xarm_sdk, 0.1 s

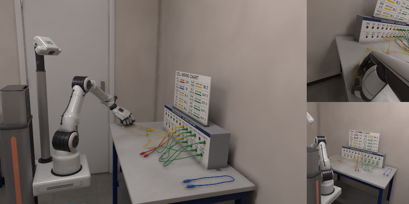R 554 474 2, 30 29 -91, 69 -72 0, 9, tips 25 45 154, 25 88 157, 9 62 102, -14 57 94, -30 55 83. Base. Camera 66 -1282 573, 37 91 -20, 93 -37 4
arm.set_servo_cartesian([554.0, 473.6, 1.8, 179.8, -24.7, 44.1])
arm.set_gripper_position(55)
arm.move_thumb(24.5, 45.2, 154.3)
arm.move_index(24.8, 88.4, 156.7)
arm.move_middle(8.9, 62.2, 102.4)
arm.move_ring(-14.1, 57.3, 93.5)
arm.move_little(-30.4, 54.9, 83.4)
base.move(0.0, 0.0, 0.0)

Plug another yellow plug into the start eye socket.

arm.set_servo_cartesian([553.9, 473.7, 3.8, 179.8, -24.7, 44.1])
arm.set_gripper_position(56)
arm.move_thumb(24.7, 45.4, 154.3)
arm.move_index(24.6, 88.1, 156.5)
arm.move_middle(8.9, 62.2, 105.1)
arm.move_ring(-14.2, 57.3, 93.6)
arm.move_little(-30.1, 55.4, 83.8)
